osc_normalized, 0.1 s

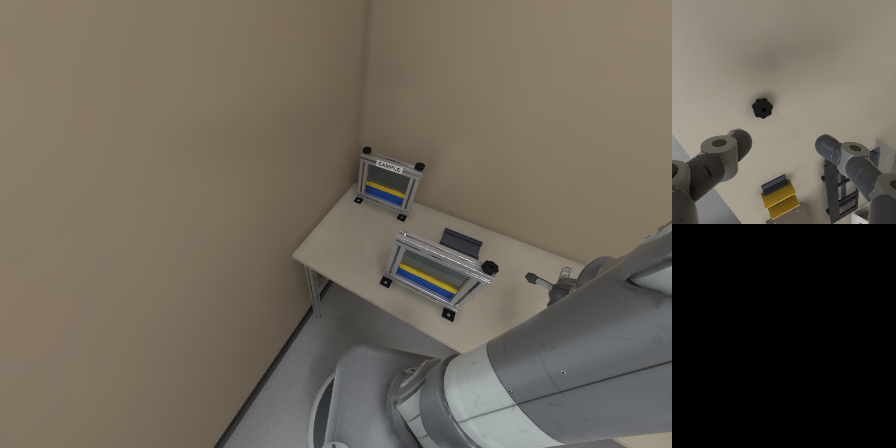R 348 -380 192, 22 -33 -92, 74 -55 38, 57, tips 0 -41 175, 30 125 157, 0 39 178, -30 124 157. Base. Camera 16 171 821, 64 12 -76, 19 -98 0

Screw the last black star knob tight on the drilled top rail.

[-0.019, -0.041, -0.091, -0.064, 0.013, 0.095, 0.24, 0.000, 0.000, 0.000, 0.000, 0.000, 0.000, 0.000, 0.000, 0.000, 0.000, 0.000, 0.000, 0.000, 0.000, 0.000]
